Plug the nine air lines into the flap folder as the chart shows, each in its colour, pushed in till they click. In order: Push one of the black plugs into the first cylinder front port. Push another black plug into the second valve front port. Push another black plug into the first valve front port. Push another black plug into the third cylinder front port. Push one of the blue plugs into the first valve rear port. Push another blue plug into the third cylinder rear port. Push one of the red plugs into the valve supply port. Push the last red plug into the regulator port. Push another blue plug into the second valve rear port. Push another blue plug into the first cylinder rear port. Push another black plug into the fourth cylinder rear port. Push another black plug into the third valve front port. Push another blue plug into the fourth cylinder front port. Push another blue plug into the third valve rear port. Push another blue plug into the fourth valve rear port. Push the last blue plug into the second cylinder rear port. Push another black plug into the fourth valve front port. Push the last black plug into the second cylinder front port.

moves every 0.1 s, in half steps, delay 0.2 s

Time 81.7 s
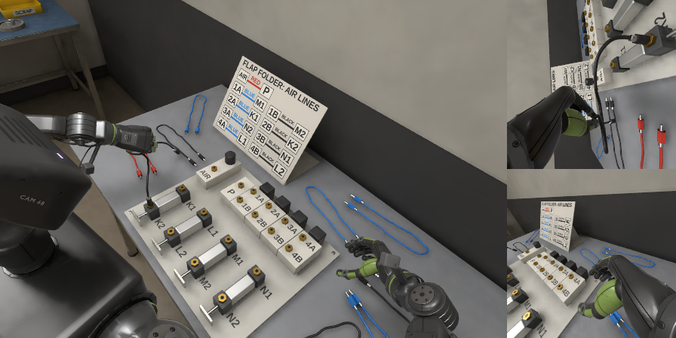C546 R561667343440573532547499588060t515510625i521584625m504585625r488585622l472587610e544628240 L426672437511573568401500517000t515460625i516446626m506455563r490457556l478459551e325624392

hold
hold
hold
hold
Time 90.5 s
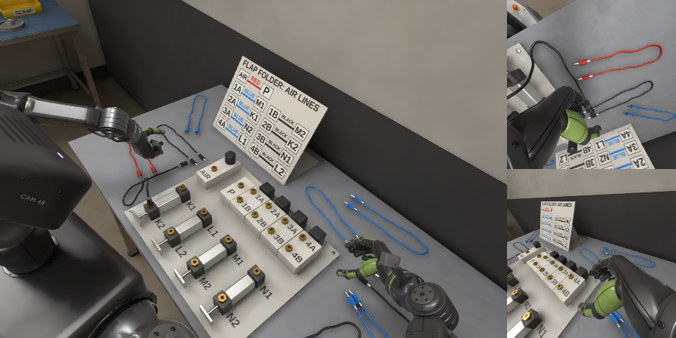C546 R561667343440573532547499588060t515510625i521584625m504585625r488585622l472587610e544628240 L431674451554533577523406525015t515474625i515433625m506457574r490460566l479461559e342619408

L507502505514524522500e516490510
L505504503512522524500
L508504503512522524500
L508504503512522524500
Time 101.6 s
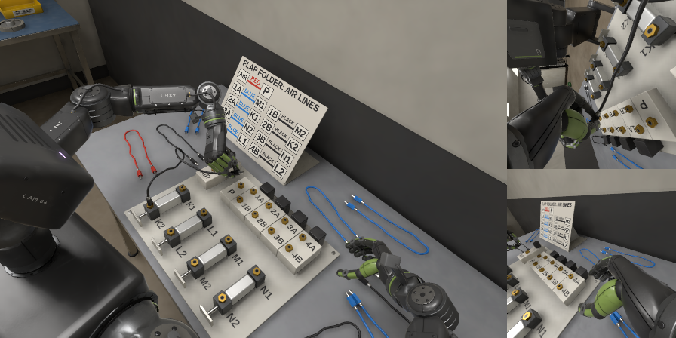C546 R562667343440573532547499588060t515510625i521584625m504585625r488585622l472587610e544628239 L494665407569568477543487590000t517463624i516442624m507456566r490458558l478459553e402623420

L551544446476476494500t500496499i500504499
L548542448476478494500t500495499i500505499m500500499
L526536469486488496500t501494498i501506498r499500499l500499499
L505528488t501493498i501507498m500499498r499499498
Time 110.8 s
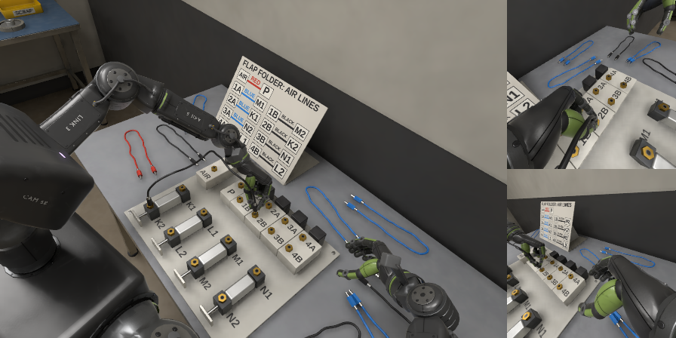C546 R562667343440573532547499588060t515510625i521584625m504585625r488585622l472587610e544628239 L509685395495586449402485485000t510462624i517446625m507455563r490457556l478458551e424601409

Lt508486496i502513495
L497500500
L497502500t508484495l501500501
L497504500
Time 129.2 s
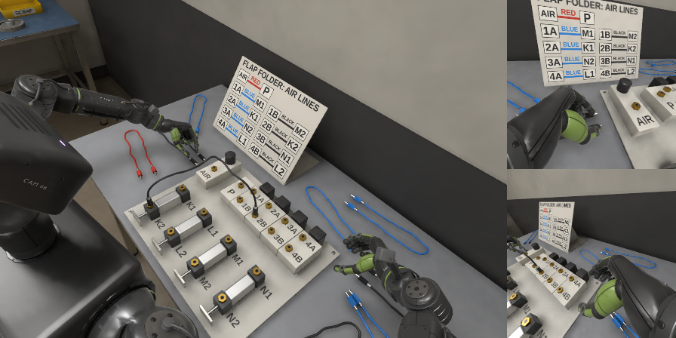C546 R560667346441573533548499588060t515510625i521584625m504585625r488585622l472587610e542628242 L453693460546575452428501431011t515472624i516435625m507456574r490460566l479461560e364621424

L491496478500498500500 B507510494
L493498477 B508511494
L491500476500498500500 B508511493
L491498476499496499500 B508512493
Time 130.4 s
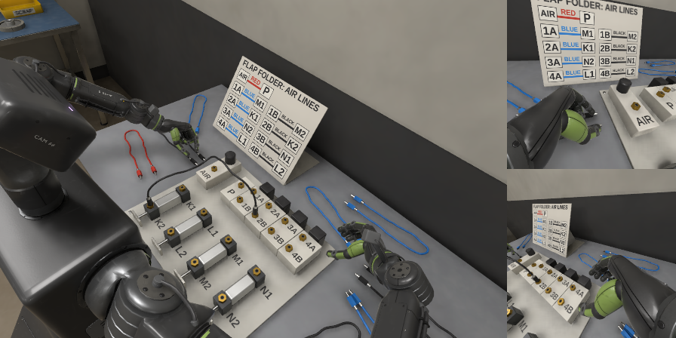C546 R558667355443573537554499584060t515510625i521584625m504585625r488585622l472587610e533628253 L453694460546574452428501431011t515472624i516435625m507456574r490460566l479461560e355618442

L490498471500498500500 B510514492
L491498469500496500500 B510514492
L491498469 B510514492
L490498469500498500500 B510514492
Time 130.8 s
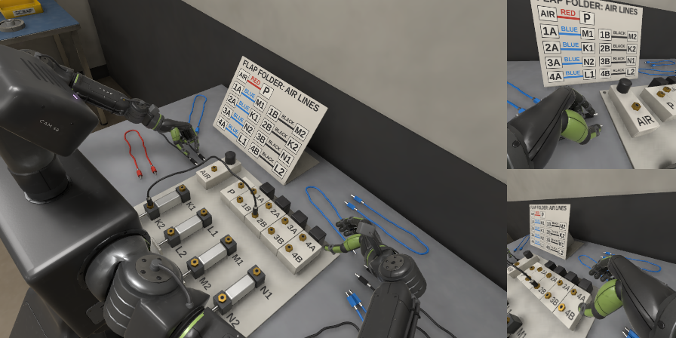C546 R557667359444573539556499583060t515510625i521584625m504585625r488585622l472587610e529628257 L453694460546575452428501431011t515472624i516435625m507456574r490460566l479461560e353617449

L490498469500496500500 B509513492
L491498471 B509513492
L491498471500498500500 B509513492
L490498472500498500500 B509513492
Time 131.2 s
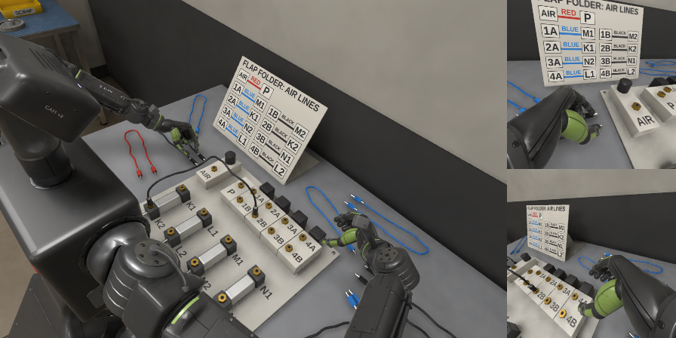C546 R557667363445573540558499581060t515510625i521584625m504585625r488585622l472587610e526628262 L453694460546575452428500431011t515472624i516435625m507456574r490460566l479461560e352616457

L491498474500496500500 B509513492
L491498474e482512493 B509512493
L491500474500498500500 B509512493
L491498474500498500500 B508511493
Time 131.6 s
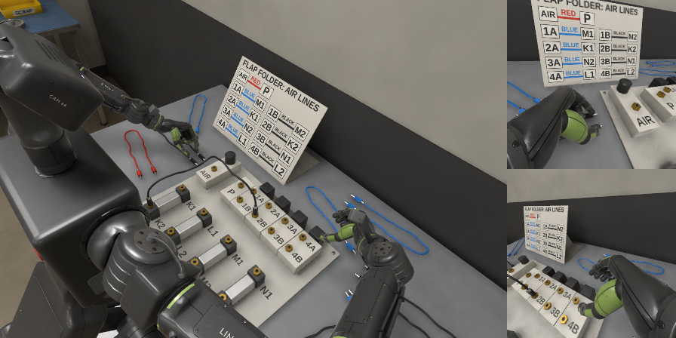C546 R556667366446573541560499580060t515510625i521584625m504585625r488585622l472587610e523628266 L453693460547575452428501431011t515472624i516435625m507456574r490460566l479461560e351616464

L492496475500498500500 B507510493
L492498478500498500500 B507510494
L494498479500498500500 B507510495
L494498482 B506509495
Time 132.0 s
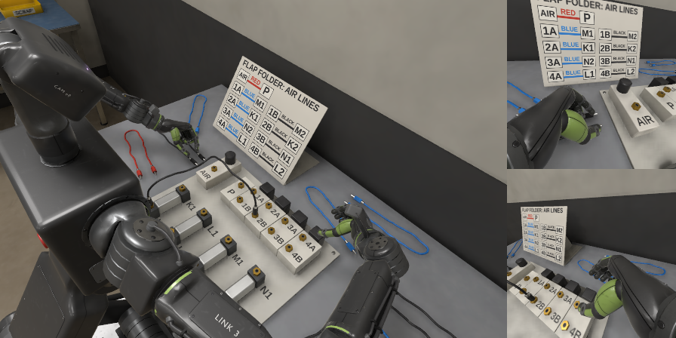C546 R556667369447573542562499579060t515510625i521584625m504585625r488585622l472587610e521628270 L453693460546575452428500431011t515472624i516435625m507456574r490460566l479461560e349618470

L493498484500498500500 B505508495
L494498482 B505507495
L495498483500498500500 B505507496
L495498486 B504506497
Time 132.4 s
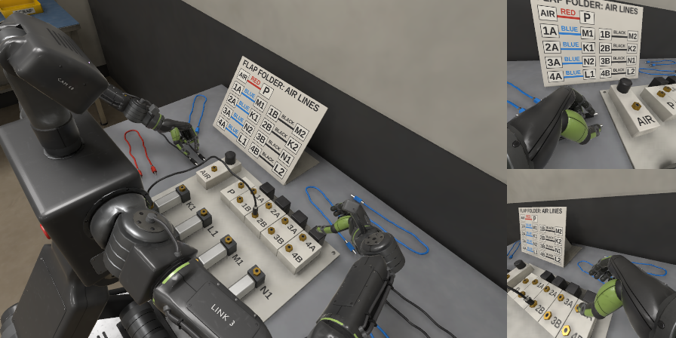C546 R555667372447573543563499578060t515510625i521584625m504585625r488585622l472587610e519628273 L453694460546575452428500431011t515472624i516435625m507456574r490460566l479461560e348620475

L496498489 B504505497
L495498491 B503504497
L496498492500498500500 B502503498
L498498493 B502503499
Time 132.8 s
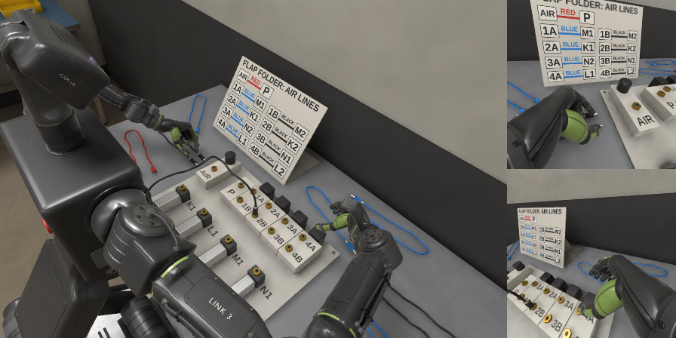C546 R555667373448573544564499577060t515510625i521584625m504585625r488585622l472587610e518628275 L453694460546575452427500431011t515472624i516435625m507456574r490460566l479461560e348621478

hold
L498500499
hold
hold
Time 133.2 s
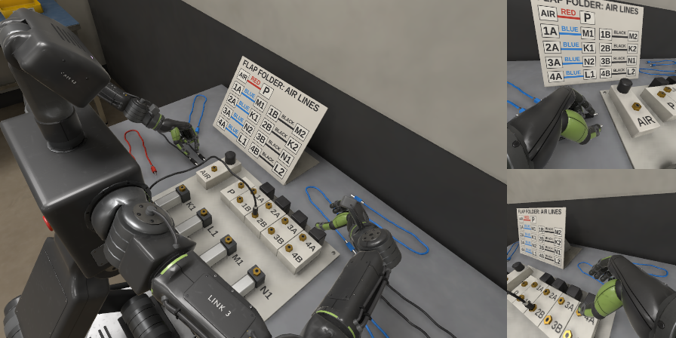C546 R555667374448573544564499577060t515510625i521584625m504585625r488585622l472587610e517628276 L453694461546575452428500431011t515472624i516435625m507456574r490460566l479461560e348621480

hold
hold
L498514499
L498528499
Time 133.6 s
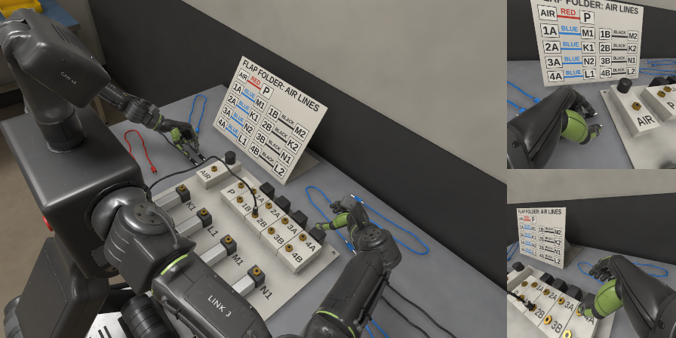C546 R555667374448573544564499577060t515510625i521584625m504585625r488585622l472587610e517628276 L453694460546575452428500431011t515472624i516435625m507456574r490460566l479461560e348621480

Re500498500 L498532499e504528501
L498530499
L498528499500498500500
L498522499
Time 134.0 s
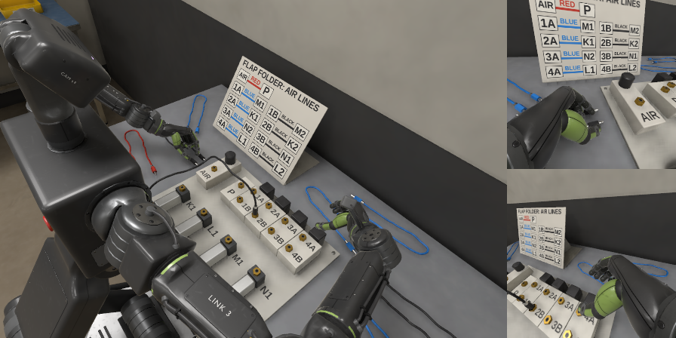C546 R555667374448573544564499577060t515510625i521584625m504585625r488585622l472587610e517628276 L453700460546575452428500431011t515472624i516435625m507456574r490460566l479461560e350625480

L498514499
L498508499
L498506499
L497506500
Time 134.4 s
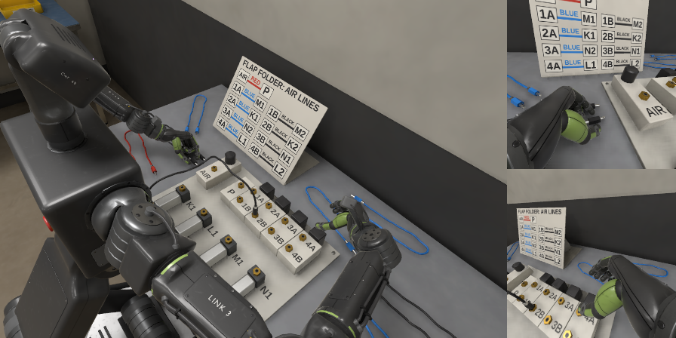C546 R555667374448573544564499577060t515510625i521584625m504585625r488585622l472587610e517628276 L453704460546575452428500430011t515472624i516435625m507456574r490460566l479461560e351628481

hold
hold
L498500499t499495500i500505500
hold
Li500505500
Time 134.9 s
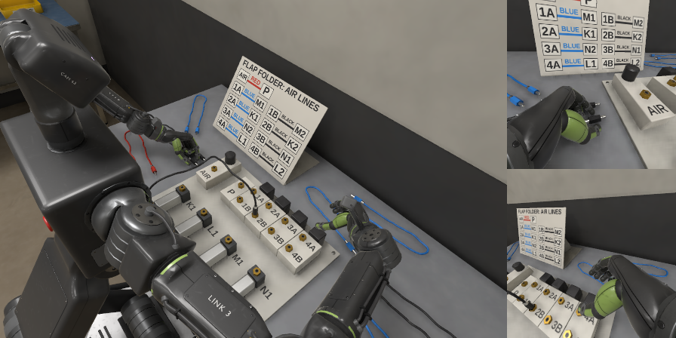C546 R555667374448573544564499577060t515510625i521584625m504585625r488585622l472587610e517628276 L453705460546575452428500430011t516472624i516435625m507456574r490460566l479461560e351629481

Lt499495500i500505500
Li500505500
Lt499495500
Lt500489496i502512495m500500499r500500499l500500499
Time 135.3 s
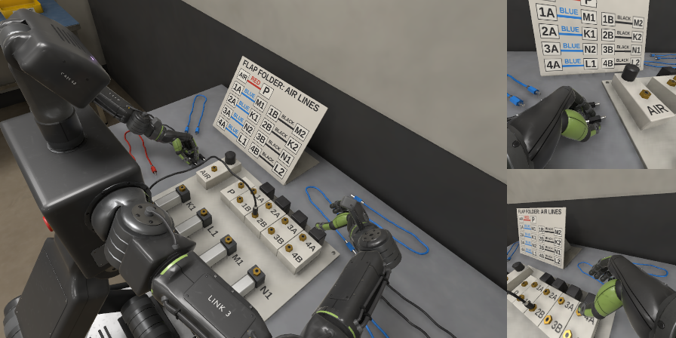C546 R555667374448573544564499577060t515510625i521584625m504585625r488585622l472587610e517628276 L453705460546575452428500430004t516468625i516440626m507456574r490460566l479461560e351629481

Lt501478491i504523490m500500497r500500497l500500497
Lt503469484i507531483l501500497
Lt503469485i505529484m500500497r500500497
Lt502476491i502524489m500500497r500500497l501499497
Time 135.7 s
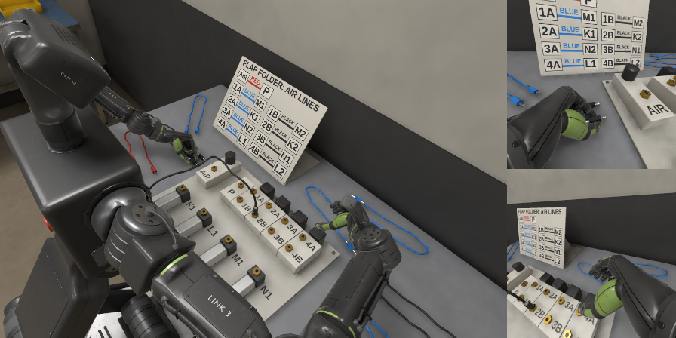C546 R555667374448573544564499577060t515510625i521584625m504585625r488585622l472587610e517628276 L453705460546575452428500430002t516466624i517443625m507456573r490460565l478461559e351629481

Lt501485495i502516494m500500497
Lm500500497r500500497
L498494499t501486496i503515495m500500497r500500497l500500498
L500482500t501483494i503518493m500500497l500500498
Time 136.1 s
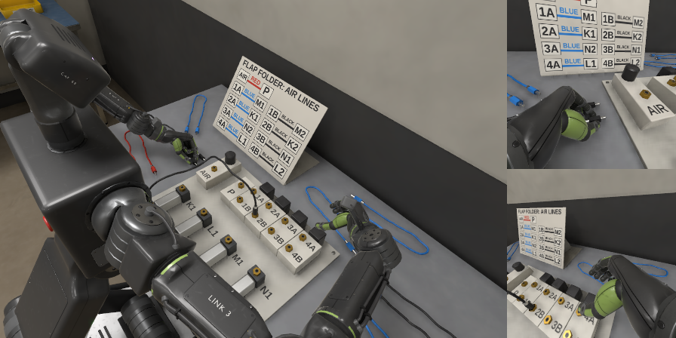C546 R555667374448573544564499577060t515510625i521584625m504585625r488585622l472587610e517628276 L453705460546575452428500430001t516465624i516443625m507456569r490460561l479460555e351629481

L500464500t501485495i502515494m500500497r500499497l500500498
L497448500m500500497l500499498
L502448497504506498500m500500497
L512464494511518496500m500499498r500499499
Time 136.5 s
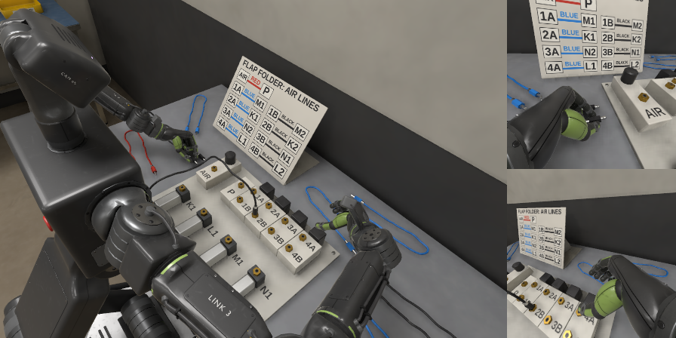C546 R555667374448573544564499577060t515510625i521584625m504585625r488585622l472587610e517628276 L453702460546575452428500430001t516466624i516443626m507456566r490460558l479460553e350627480

L519478492515526497500l500499499
L522484491516530495500r499498499
L523486490518530493500
L520486490518528493500
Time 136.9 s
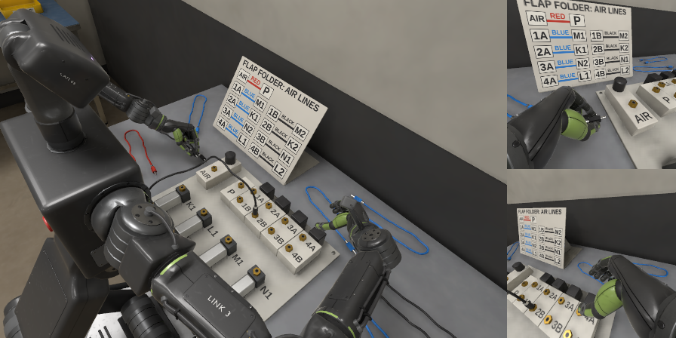C546 R555667374448573544564499577060t515510625i521584625m504585625r488585622l472587610e517628276 L455694459542577453421506439002t516466624i516443625m507455563r490458556l478459551e350622481

L520486490518528493500
L518486489518530493500
L517486488518530493500
L518486489518528493500
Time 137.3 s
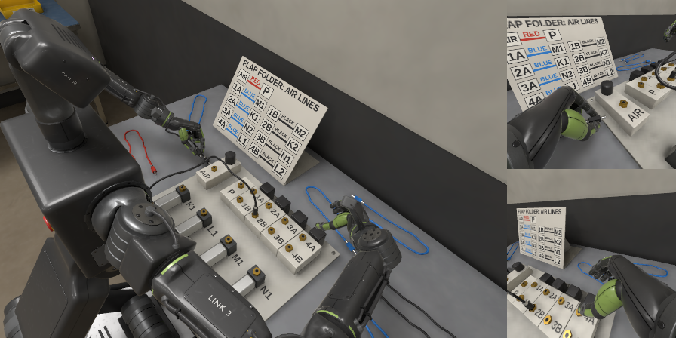C546 R555667374448573544564499577060t515510625i521584625m504585625r488585622l472587610e517628276 L460691457536582455410517459002t516466624i516443625m507455563r490457556l478458551e357619483

L518488489516528492500
L518488489516530492500
L518488486516530492500
L518486486517528491500
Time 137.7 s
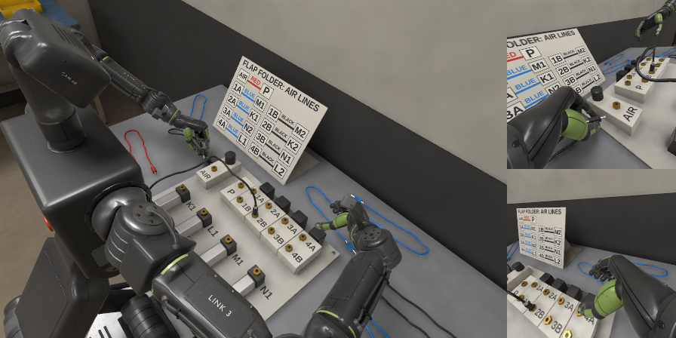C546 R555667374448573544564499577060t515510625i521584625m504585625r488585622l472587610e517628276 L465689455530586458405525483002t516466624i516443625m507455563r490457556l478458551e364615485

L517486488516528489500
L517488488516530489500
L515488487516530489500
L515488487516528489500
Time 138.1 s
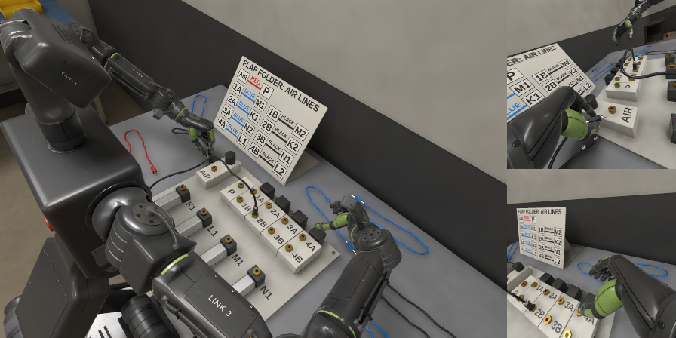C546 R555667374448573544564499577060t515510625i521584625m504585625r488585622l472587610e517627276 L469686453527589463406532508002t516466624i516443625m507455563r490457556l478458551e371613487

L515490487516528489500
L515490487516528489500
L514490485514530488500
L514490485514530488500
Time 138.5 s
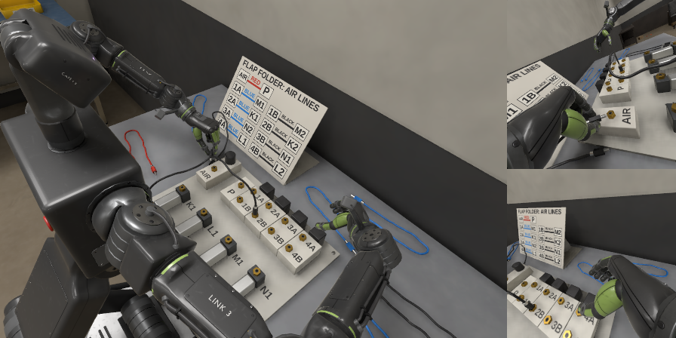C546 R555667374448573544564499577060t515510625i521584625m504585625r488585622l472587610e517627276 L473684450527591468413537533002t517466624i516443625m507455563r490457556l478458551e377612487

L514492485514528488500
L515490484513528487500
L515492484513530487500
L514492485513530487500
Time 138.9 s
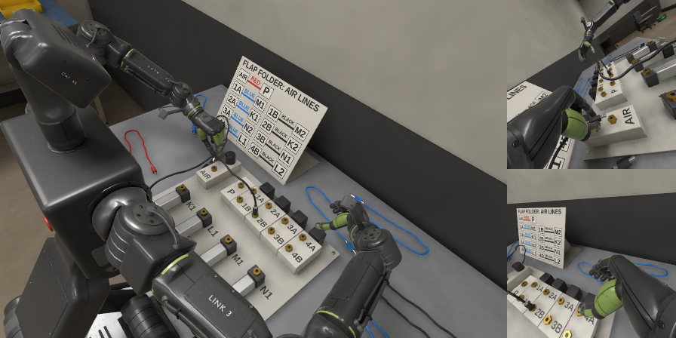C546 R555667374448573544564499577060t515510625i521584625m504585625r488585622l472587610e517627276 L476683447528592472426539555002t517466624i516443625m507455563r490457556l478458551e383611488

L514492485513528487500
L512494484513528487500
L513494483511530486500
L512494481511530486500
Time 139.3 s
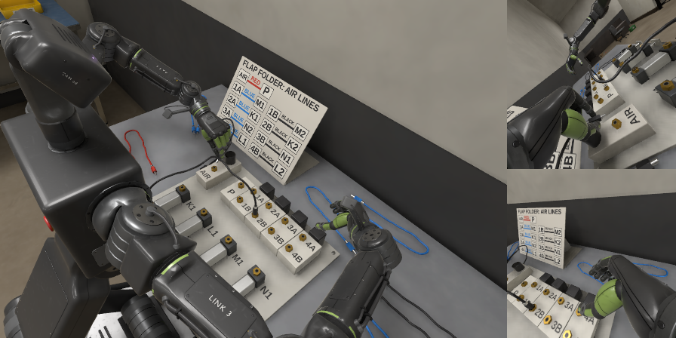C546 R555667374448573544564499577060t515510625i521584625m504585625r488585622l472587610e517627276 L480681443531592474444539573002t517466624i516443625m507455563r490457556l478458551e389612487

L511494483511530486500
L511494483509530484500
L511496483509530484500
L512496481509530484500
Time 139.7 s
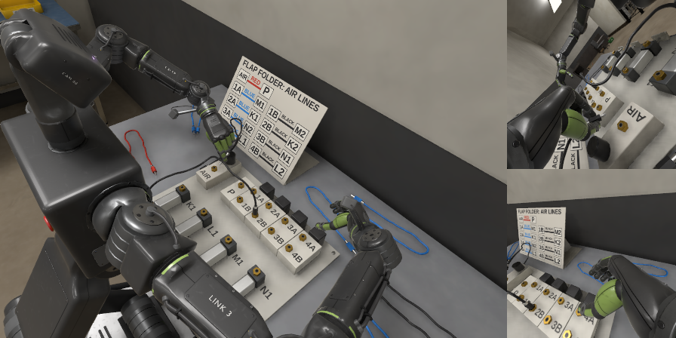C546 R555667374448573544564499577060t515510625i521584625m504585625r488585622l472587610e517627276 L484681440534590475467537587002t517466624i516443625m507455563r490457556l478458551e396613487

L512496481509530484500
L511496483509530484500
L509496482507530485500
L510496480507530485500
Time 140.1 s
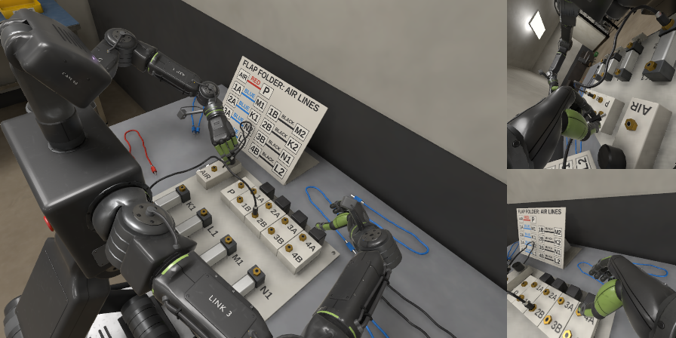C546 R555667374448573544564499577060t515510625i521584625m504585625r488585622l472587610e517627276 L487680435539588472495532595002t517466624i516443625m507455563r490457556l478458551e404616485

L510496480507528485500
L509498479507530485500
L509498479505530484500
L507498480505530484500
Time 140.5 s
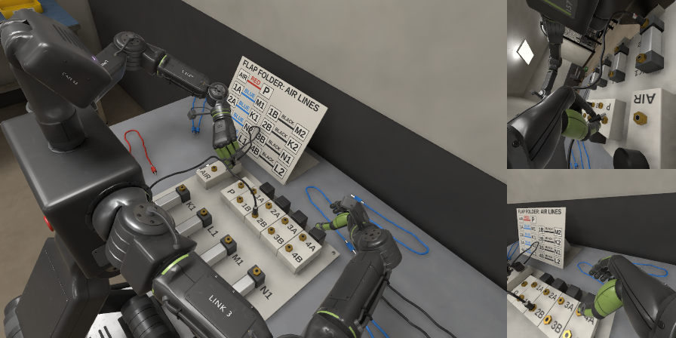C546 R555667374448573544564499577060t515510625i521584625m504585625r488585622l472587610e517627276 L490679431542585468517527595002t517466624i516443625m507455563r490457556l478458551e409617484

L506498479504530485500
L505498476502530484500
L505500476502532484500
L506500479502532484500
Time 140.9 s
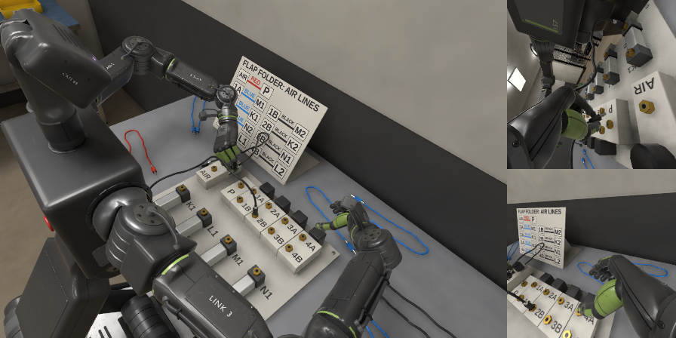C546 R555667374448573544564499577060t515510625i521584625m504585625r488585622l472587610e517627276 L492679426544581461541521589002t517466624i516443625m507455563r490457556l478458551e416619482

L506500479501530486500e535504481
L505498476499530484500
L504498475499530484500
L503500477499532484500
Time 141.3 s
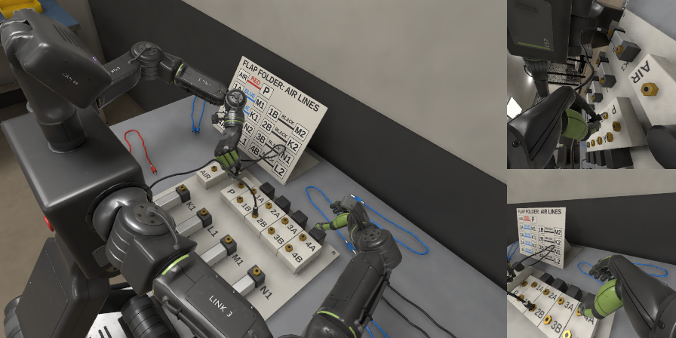C546 R555667374448573544564499577060t515510625i521584625m504585625r488585622l472587610e517627276 L494680421542576451563514577002t517466624i516443625m507455563r490457556l478458551e423621478

L501498478499532484500
L503498477498530486500
L503500477498526486500
L503502480498522489500
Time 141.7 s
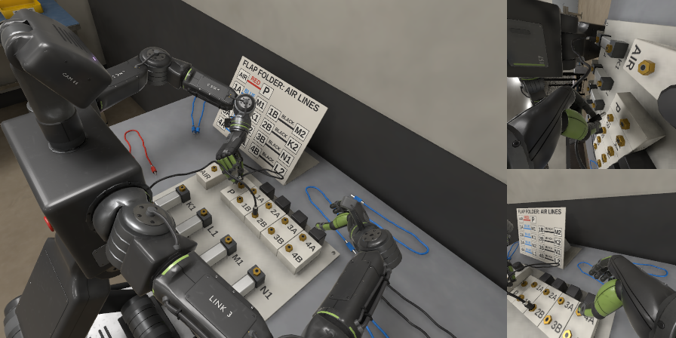C546 R555667374448573544564499577060t515510625i521584625m504585625r488585622l472587610e517627275 L495679416538571441580506559002t517466624i516443625m507455563r490457556l478458551e430623474

L502504481499514494500
L502508484
L504508485t499483494i503517493
L504508485t500480493i504520492
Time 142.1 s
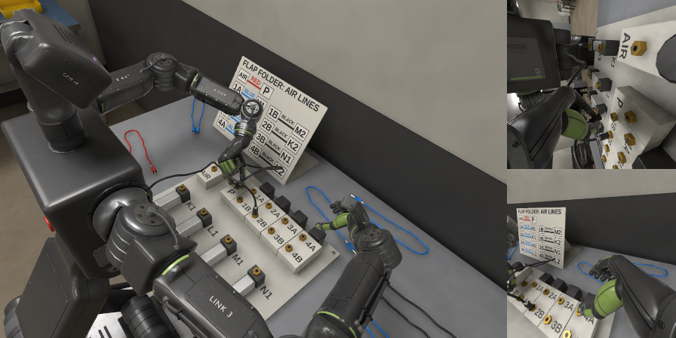C546 R555667374448573544564499577060t515510625i521584625m504585625r488585622l472587610e517627275 L496680411533568434589500545002t518466624i516443625m507455563r490457556l478458551e435625470

L501506488t500477491i504523490
L499502494t501474489i504526488
Lt502471487i501528485
Lt504469485i504531483
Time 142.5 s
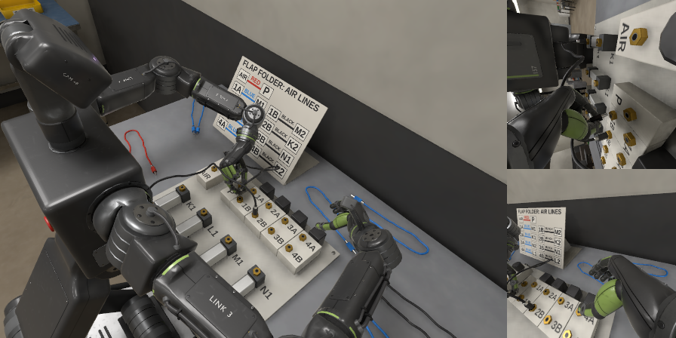C546 R555667374448573544564499577060t515510625i521584625m504585625r488585622l472587610e517627275 L497682408533568434589500545001t517465624i521443626m507455563r490457556l478458551e437626468

hold
hold
hold
hold
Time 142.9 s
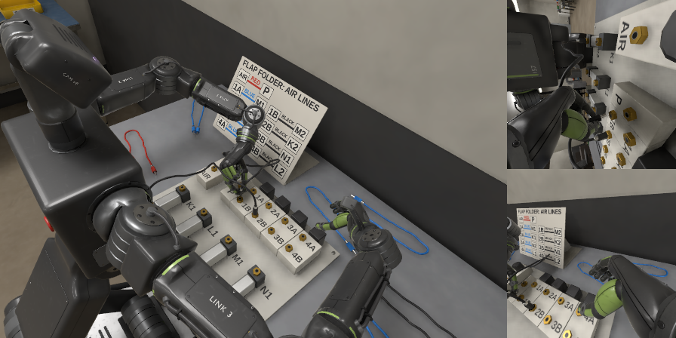C546 R555667374448573544564499577060t515510625i521584625m504585625r488585622l472587610e517627275 L497682407533568434589500545001t515464624i516443625m507455563r490457556l478458551e437626468

L496498502
hold
hold
hold
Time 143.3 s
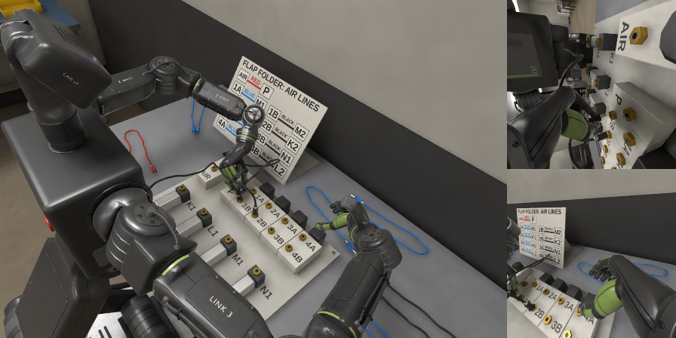C546 R555667374448573544564499577060t515510625i521584625m504585625r488585622l472587610e517627276 L497682408533568434589500545001t515464624i516443625m507455563r490457556l478458551e437626468

hold
hold
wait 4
L496504502489500492500
L496510502477500485500
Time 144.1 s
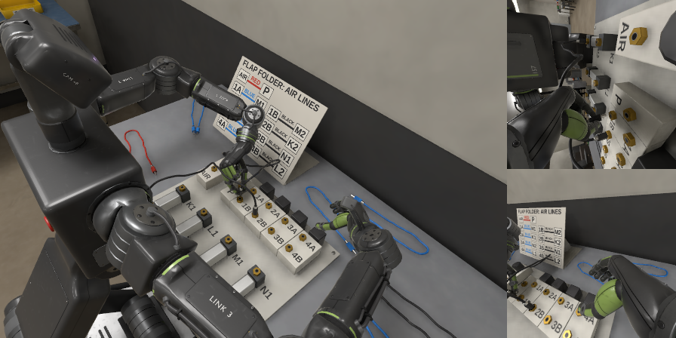C546 R555667374448573544564499577060t515510625i521584625m504585625r488585622l472587610e517627276 L497682408533568434589500545001t516464624i516443625m507455563r490457556l478458551e437626468

L495512504472500481500
L495512504475500481500
L496506502484500488500
hold
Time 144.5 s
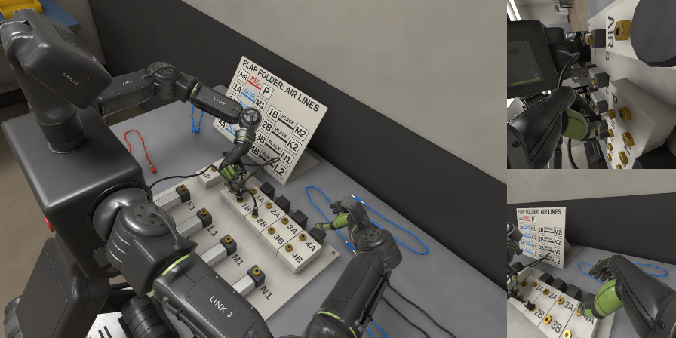C546 R555667374448573544564499577060t515510625i521584625m504585625r488585622l472587610e517627276 L497684408538555426589499545001t516464624i516443625m507455563r490457556l478458551e433633470

hold
hold
hold
hold
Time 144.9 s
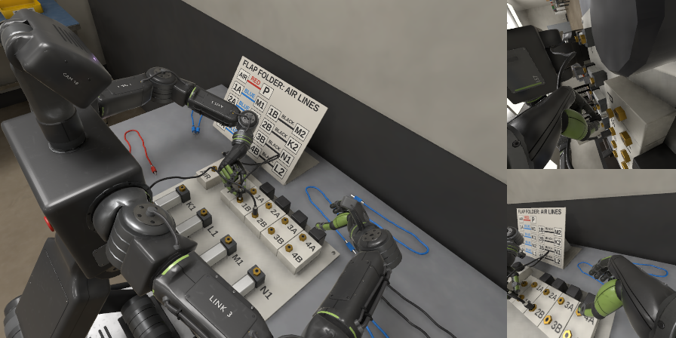C546 R555667374448573544564499577060t515510625i521584625m504585625r488585622l472587610e517627275 L497685408541547422589497545001t516464624i516443625m507455563r490457556l478458551e432636471

hold
hold
L497498500
hold
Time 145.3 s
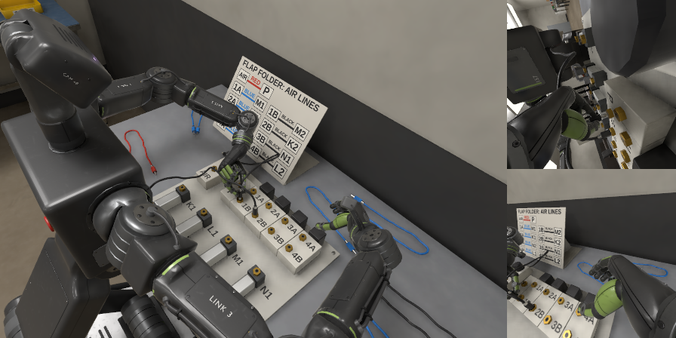C546 R555667374448573544564499577060t515510625i521584625m504585625r488585622l472587610e517627275 L497685408541547422589497545001t516464624i516443625m507455563r490457556l478458551e431636471

hold
L496498502
hold
L498498503
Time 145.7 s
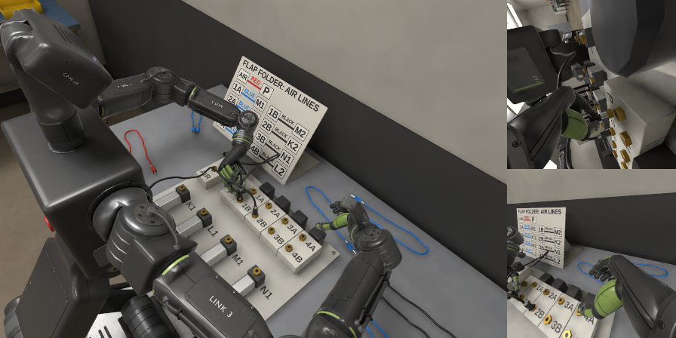C546 R555667374448573544564499577060t515510625i521584625m504585625r488585622l472587610e517627276 L497685408541547422589497545001t516464624i516443625m507455563r490457556l478458551e432636471

hold
L497500500
L497504500
L497506500
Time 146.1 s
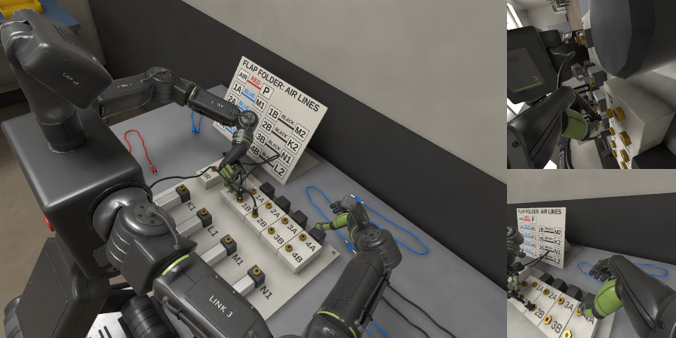C546 R555667374448573544564499577060t515510625i521584625m504585625r488585622l472587610e517627276 L497685408541547422589497545001t516464624i516443625m507455563r490457556l478458551e431636471

L497506500
L496506499
L497506498
hold
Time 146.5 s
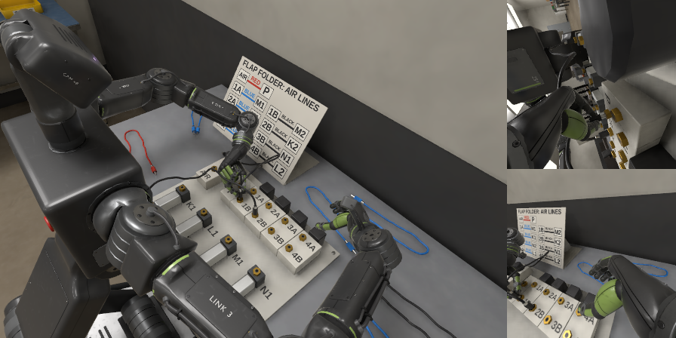C546 R555667374448573544564499577060t515510625i521584625m504585625r488585622l472587610e517627276 L497686408541547422589497545001t516464624i516443625m507455563r490457556l478458551e432637471

L497504500
hold
hold
hold
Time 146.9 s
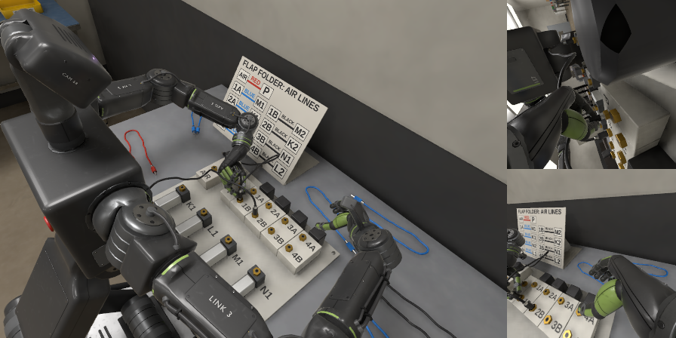C546 R555667374448573544564499577060t515510625i521584625m504585625r488585622l472587610e517627276 L497687408541547422589497545001t515464624i516443625m507455563r490457556l478458551e432638470

L498498499508500503500
L498498499512500507500e514474495
L498498499517500508500
L498500499517498508500
